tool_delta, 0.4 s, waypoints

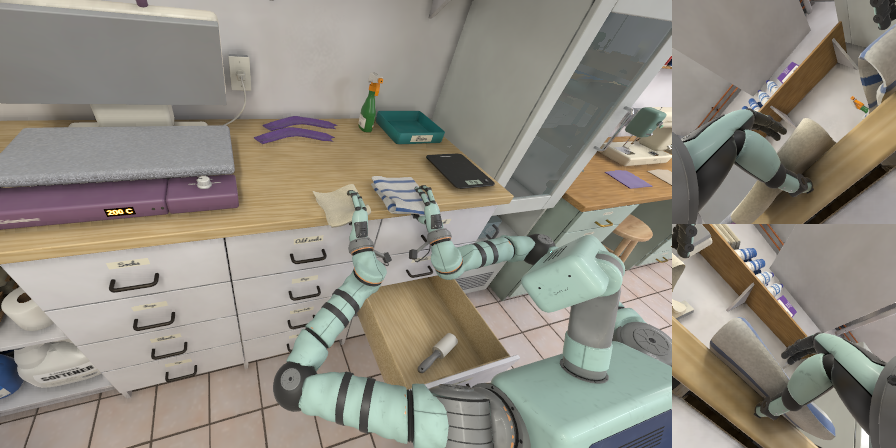R 306 514 714, -28 21 94, -6 -98 20, 68, tips 13 -1 105, 18 79 106, 3 80 105. L 109 515 658, -28 22 94, 7 98 -21, 68, tips 13 1 104, 18 -80 106, 3 -80 105. Base. Camera 1133, 8 66 75, 99 -13 0

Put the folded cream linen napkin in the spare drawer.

R499508500505500500490t500506500i500494500m500493500 L500492498497500501488t500492500i500504499m500507500 B500500500
